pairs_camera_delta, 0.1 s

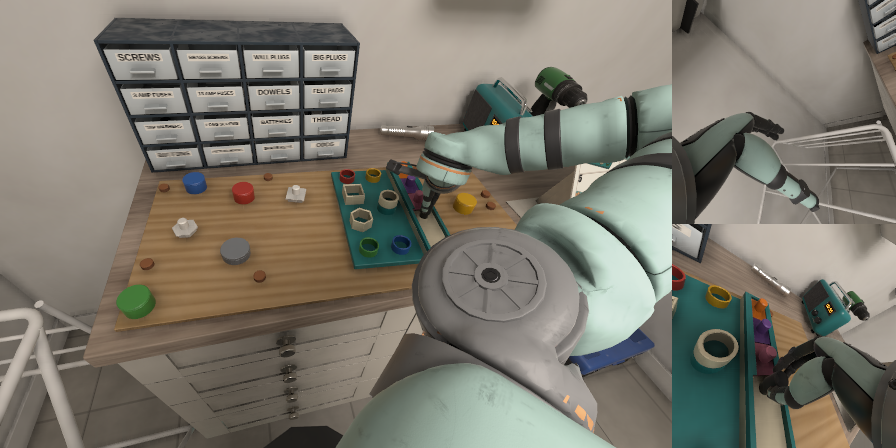R 193 -43 642, -7 67 74, 53 -60 60, 17, tips 12 24 104, 20 53 105, 5 55 105. L -478 37 85, -7 70 71, 78 49 -39, 81, tips 13 10 103, 18 -89 104, 3 -90 105. Base. Head -52 42. Camera 491, 7 -70 -71

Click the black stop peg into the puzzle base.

R: position x=-1 y=+6 z=+5 rotation rx=+0.3 ry=+0.0 rz=+0.0 grip=-14 thumb thumb_x=+1 thumb_y=+15 thumb_z=-4 index index_x=-2 index_y=-7 index_z=-3 middle middle_x=+0 middle_y=-6 middle_z=-2 | L: position x=+0 y=+0 z=+0 rotation rx=+0.1 ry=+0.0 rz=+0.0 | base forward=+0 left=+0 turn_left=+0.0 | head pan=+0.1 tilt=+0.0
